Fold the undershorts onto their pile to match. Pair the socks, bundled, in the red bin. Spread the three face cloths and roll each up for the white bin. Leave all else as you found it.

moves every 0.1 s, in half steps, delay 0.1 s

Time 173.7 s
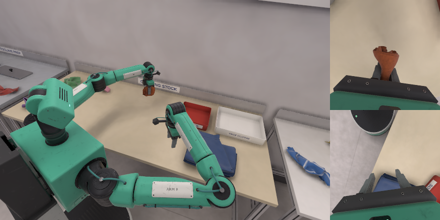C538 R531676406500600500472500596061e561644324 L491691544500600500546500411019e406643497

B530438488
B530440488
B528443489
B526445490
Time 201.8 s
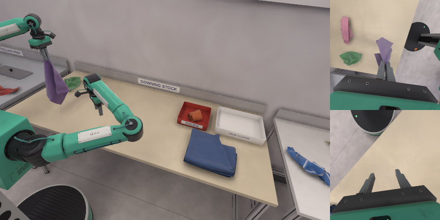C538 R415676463500600500440500580061e477644397 L329619516500600500470500404004e247591481

hold
hold
hold
hold
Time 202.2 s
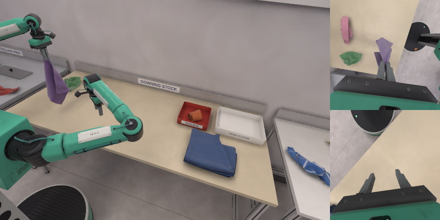C538 R415676463500600500440500580061e477644397 L329619516500600500470500404004e247591481

hold
hold
hold
hold
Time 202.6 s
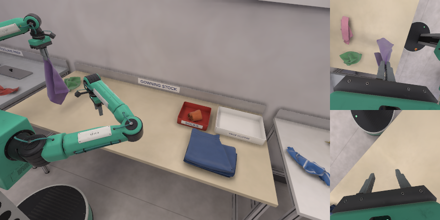C538 R415676463500600500440500580061e477644397 L329619516500600500470500404004e247591481

hold
hold
hold
hold
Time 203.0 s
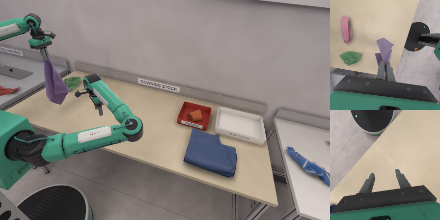C538 R415676463500600500440500580061e477644397 L329619516500600500470500404004e247591481

hold
hold
hold
hold
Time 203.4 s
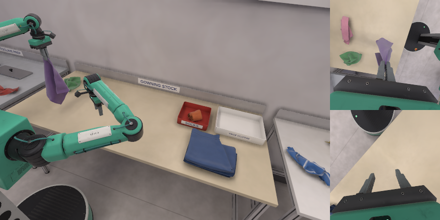C538 R415676463500600500440500580061e477644397 L329619516500600500470500404004e247591481

hold
hold
hold
hold
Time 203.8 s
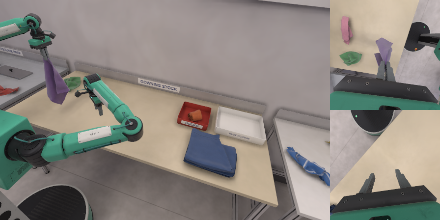C538 R415676463500600500440500580061e477644397 L329619516500600500470500404004e247591481

hold
hold
hold
hold
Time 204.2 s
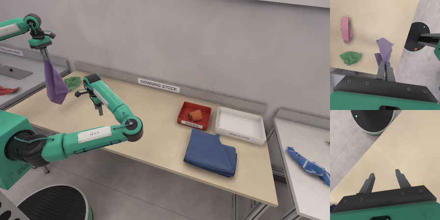C538 R415676463500600500440500580061e477644397 L329619516500600500470500404004e247591481

hold
hold
hold
hold
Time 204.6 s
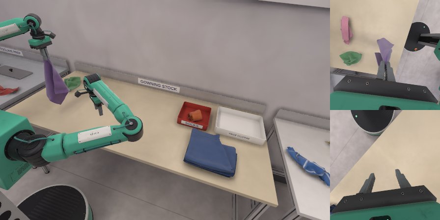C538 R415676463500600500440500580061e477644397 L329619516500600500470500404004e247591481

hold
hold
hold
hold
hold
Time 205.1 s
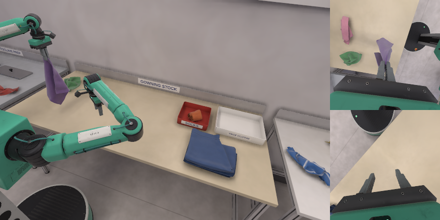C538 R415676463500600500440500580061e477644397 L329619516500600500470500404004e247591481

hold
hold
hold
hold
R466492500509520510500
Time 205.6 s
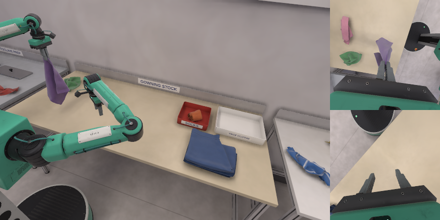C538 R415676463500600500440500580061e477644397 L329619516500600500470500404004e247591481

R435486504516538519497
R421484505520546522500
R422484509521546525500
R423486512521546525500
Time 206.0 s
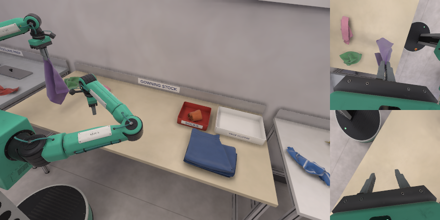C538 R405674464491599511460486591058e477644398 L329619516500600500470500404004e247591481

R425486513521548525500e494492515
R427486513521548525500e493490519
R426484515521546525497e490490528
R428486516521546525497e484490537
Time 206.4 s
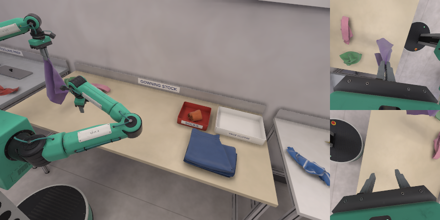C538 R388671467481592533502466594058e475642403 L329619516500600500470500404004e247591481

R429486519521546525500
R431486519521546525500
R433488520519546524500
R433490520519546524500
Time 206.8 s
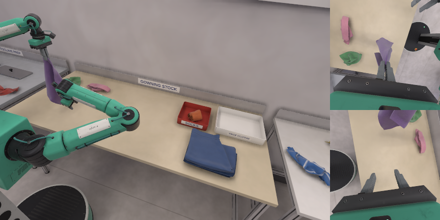C538 R375669471480583551535457583055e471640411 L329619516500600500471500404004e247591481

R434488522521548525500
R435488525521548525500
R437490526521548525497
R437490526521546525500e411482591
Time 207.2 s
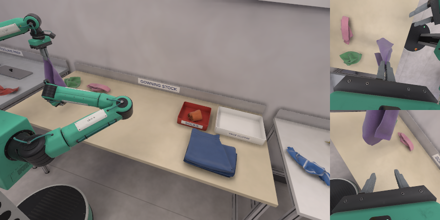C538 R361667476487572569568456559055e459636429 L329619516500600500470500404004e247591481

R437490526521546523500
R441490527520548522500e394476580
R441492527519548524500e389456563
R442490530521548525500e386436547
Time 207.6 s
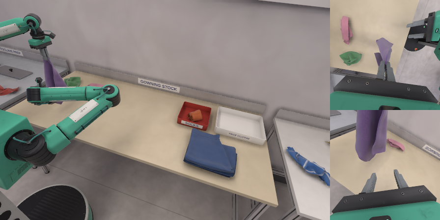C538 R348665483502559580589463525052e438632448 L329619516500600500470500404004e247591481

R443492528520546522497e384432536
R445494529520546522500e381438526
R449494528520544522500e389446517
R468496516512528515500e431472508
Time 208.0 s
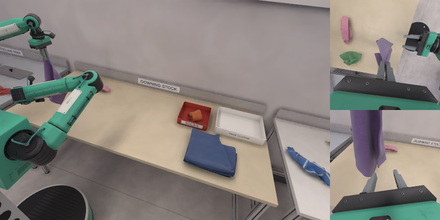C538 R335664490522549584597478487049e413618456 L329619516500600500470500404004e247591481

Re478490502
R503498497
hold
hold
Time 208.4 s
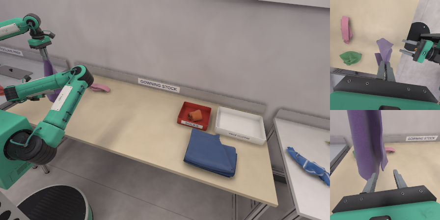C538 R331663492530546584595485474049e404613457 L329619517500600500470500404004e247591481

hold
hold
hold
hold
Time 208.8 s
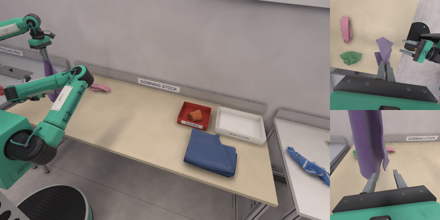C538 R331663492529546584596485475049e404613457 L329619517500600500470500404004e246591481

hold
hold
R505500498
hold
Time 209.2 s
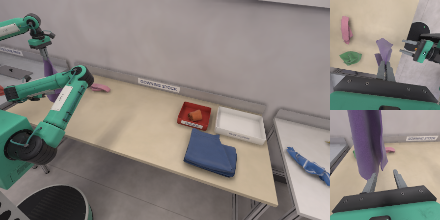C538 R331663492529546584596485475049e404613457 L329619517500600500470500404004e246591481

hold
hold
hold
hold
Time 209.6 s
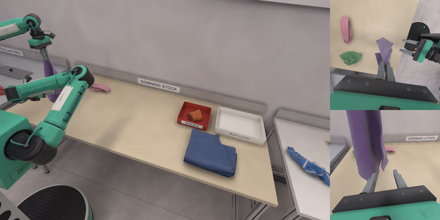C538 R332664492529546584596485475049e404614457 L329619516500600500470500404004e246591481

hold
hold
hold
hold
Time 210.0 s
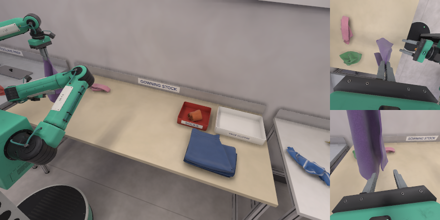C538 R332664492529546584596485475049e404614457 L329619516500600500470500404004e246591481

hold
hold
hold
hold
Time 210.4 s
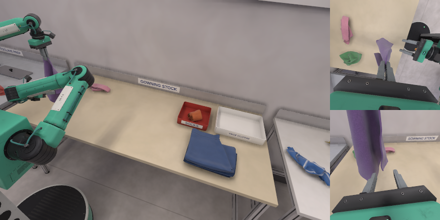C538 R332664492529546584596485475049e404614457 L329619516500600500470500404004e246591481

hold
hold
hold
hold
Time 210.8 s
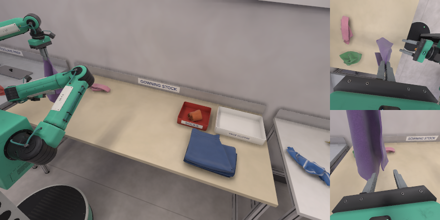C538 R332664492529546584596485475049e404614457 L329619516500600500470500404004e246591481

hold
hold
hold
hold
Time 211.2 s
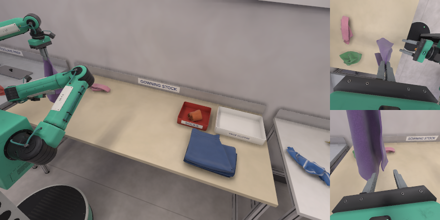C538 R332664492529546584596485475049e404614457 L329619516500600500470500404004e246591481

hold
hold
R505504510500500500497e501488492
R506512524500500500494e499474487
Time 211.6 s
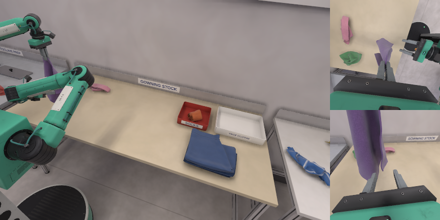C538 R332664492529546584596485475049e404614457 L329619517500600500470500404004e246591481

R507514528e495466483
R505512525502500501497e494472487
R506512524e498488493
R506512524
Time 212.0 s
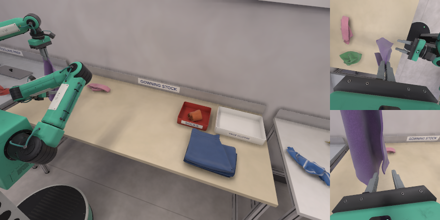C538 R333667499530546584595485474040e403607454 L329619516500600500470500404004e247591481

R508514524
R509512522
R509510521
R509510521500500500497 L501498496
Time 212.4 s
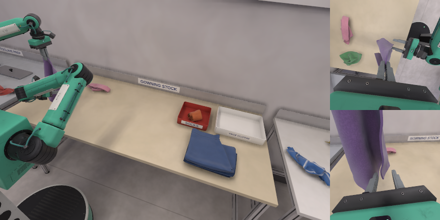C538 R335670504530546584596485474040e404609455 L329619517500600500470500404004e247591481

R508510518
R509510516
R507506511
hold
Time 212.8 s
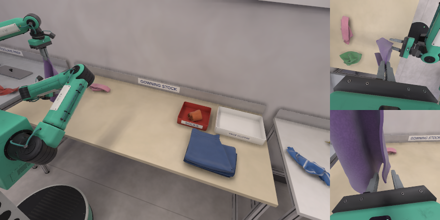C538 R337673508530546584595485474037e405611455 L329619517500600500470500404004e247591481

hold
hold
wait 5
R501498496500500500492
hold
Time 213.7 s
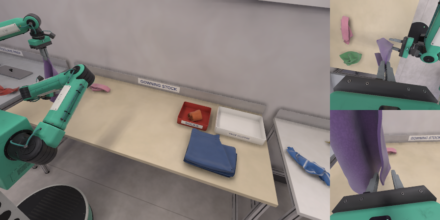C538 R336673509530546584596485474037e405611456 L329619517500600500470500404004e247591481

hold
hold
R501498498500500500490
hold
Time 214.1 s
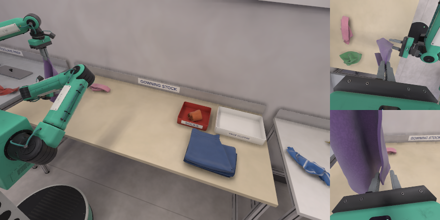C538 R337673509530546584596485474019e406611456 L329619517500600500470500404004e247591481

hold
R501498496500500500491
hold
R501498498500500500490
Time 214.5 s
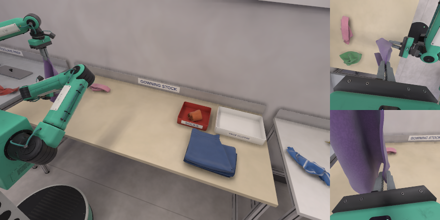C538 R337673509530546584595485474010e406611456 L329619517500600500470500404004e247591481

hold
hold
hold
hold
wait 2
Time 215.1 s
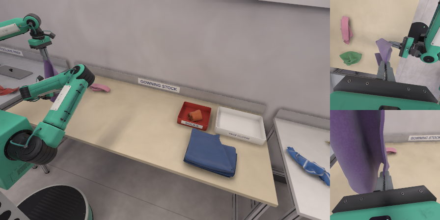C538 R337673509530546584595485474003e406611456 L329619517500600500470500404004e247591481

hold
hold
R515500499494492498500 L503506503500500496500
R529502502488482493500 L503514510499502491500
R537504503484478492500 L506520513497502490500
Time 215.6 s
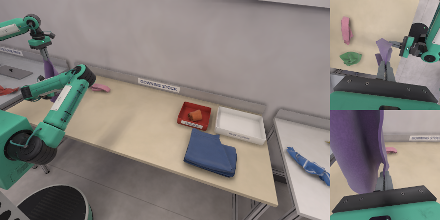C538 R338673509527548583596483479003e407611455 L329620517502600500471501404004e246592481

R537504505482478491500e559494473 L506520513499502491500
R537502503482480491500e557494472 L504518512500500489500
R537500503482480491500e557498472 L502518511500500489500
R537502503482478491500e558500470 L502518511500502489500
